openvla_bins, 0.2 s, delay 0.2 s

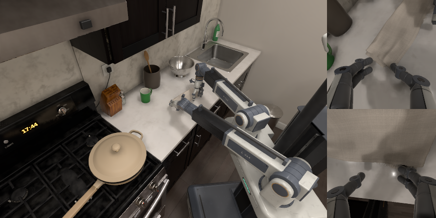R 266 -95 1442, -2 85 52, 64 -39 66, 73, tips 0 -46 146, 12 44 146, -12 44 147. L 95 -24 1363, -14 2 99, 90 43 12, 38, tips 0 28 145, 12 -27 147, -12 -28 147. Camera 952, 2 -72 -69

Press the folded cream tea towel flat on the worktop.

129 128 129 128 128 128 153 128 128 128 128 128 128 128 128 128 128 128 128 128 128 128 85 128 128 128 128 128 128 128 128 128
